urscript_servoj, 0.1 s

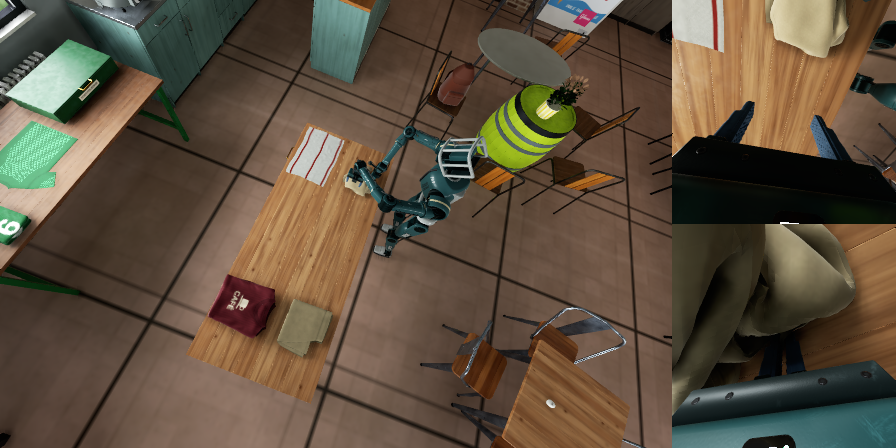R joints 76 22 -125 87 -118 50 -88, 447 -125 794, 17 -3 -98, -16 -99 0, 7. L joints 102 24 -110 72 105 -79 -45, 557 145 1070, -1 0 -100, -100 0 1, 80. Torso joints 504. Base. Camera 555 1141 2724, 0 -37 -93, -92 -37 15
servoj([1.3180, 0.3892, -2.1765, 1.5150, -2.0596, 0.8712, -1.5422]) # right
rq_move(238) # right
servoj([1.7716, 0.4242, -1.9192, 1.2637, 1.8343, -1.3839, -0.7887]) # left
rq_move(71) # left
set_torso([0.504])
set_base([0.000, 0.000, 0.0000])

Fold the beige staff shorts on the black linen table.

servoj([1.3114, 0.3855, -2.1775, 1.5050, -2.0607, 0.8665, -1.5442]) # right
rq_move(249) # right
servoj([1.7710, 0.4226, -1.9190, 1.2606, 1.8349, -1.3847, -0.7901]) # left
set_base([0.000, 0.000, 0.0002])
